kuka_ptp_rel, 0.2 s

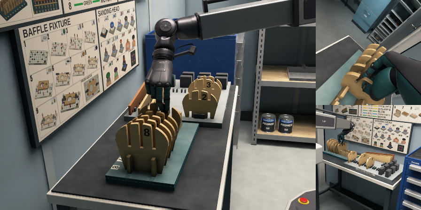R joints -13 82 262 37 -74 -83, 760 273 152, 1 0 -100, 5 100 0, 4, tips 14 38 121, 23 58 122, 4 56 123, -8 28 64, -17 31 57. Torso joints 687. Base. Camera 625 1204 518, 16 -92 -36, -99 -15 -4

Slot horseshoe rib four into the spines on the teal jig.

GRIP(0.0)
